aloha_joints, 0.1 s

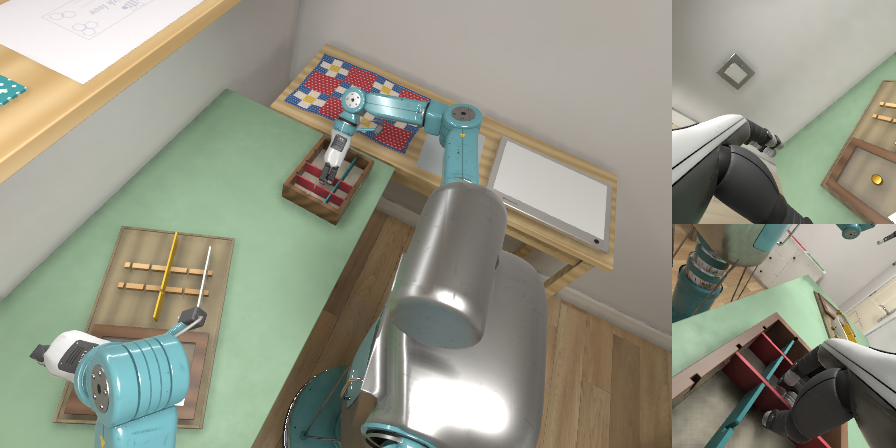R joints 101 89 -105 87 132 -77 -99, 386 -466 858, 2 5 -100, 6 100 5, 14, tips 16 32 125, 21 61 126, 4 62 125. L joints 101 46 -41 109 71 -115 48, 504 260 1157, 0 0 -100, -100 0 0, 96, tips 15 12 123, 21 -106 124, 4 -106 125. Torso joints 229. Base. Camera 273 341 1779, 4 -58 -81, -92 -33 19
[1.765, 0.807, -0.722, 1.901, 1.238, -2.013, 0.830, 1.00, 0.015, 0.012, 0.123, 0.021, -0.106, 0.124, 0.004, -0.106, 0.125, 1.770, 1.557, -1.834, 1.523, 2.301, -1.339, -1.733, 0.15, 0.016, 0.032, 0.125, 0.021, 0.061, 0.126, 0.004, 0.062, 0.125, 0.229, 0.000, 0.000, 0.000]

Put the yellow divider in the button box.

[1.765, 0.807, -0.722, 1.901, 1.238, -2.013, 0.830, 1.00, 0.015, 0.012, 0.123, 0.021, -0.106, 0.124, 0.004, -0.106, 0.125, 1.774, 1.560, -1.828, 1.526, 2.298, -1.346, -1.725, 0.15, 0.016, 0.032, 0.125, 0.021, 0.061, 0.126, 0.004, 0.062, 0.125, 0.229, 0.000, 0.000, 0.000]
